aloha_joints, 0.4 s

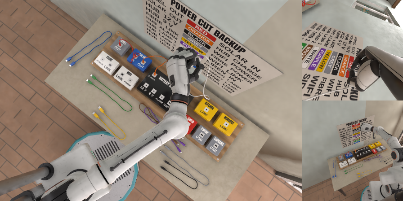R joints -3 18 86 -70 -51 18, 831 211 500, 95 18 -27, -13 97 20, 0, tips 26 53 155, 27 78 157, 10 64 89, -14 61 79, -31 60 72. Torso joints 487. Base. Camera 529 49 1277, 7 13 -99, 86 -51 0
[-0.055, 0.306, 1.500, -1.224, -0.897, 0.322, 0.00, 0.026, 0.053, 0.155, 0.027, 0.078, 0.157, 0.010, 0.064, 0.089, -0.014, 0.061, 0.079, -0.031, 0.060, 0.072, 0.487, 0.000, 0.000, 0.000]

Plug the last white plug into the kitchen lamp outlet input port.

[-0.030, 0.389, 1.504, -1.211, -0.904, 0.252, 0.00, 0.027, 0.060, 0.151, 0.028, 0.070, 0.153, 0.010, 0.064, 0.089, -0.014, 0.061, 0.079, -0.031, 0.060, 0.072, 0.487, 0.000, 0.000, 0.000]
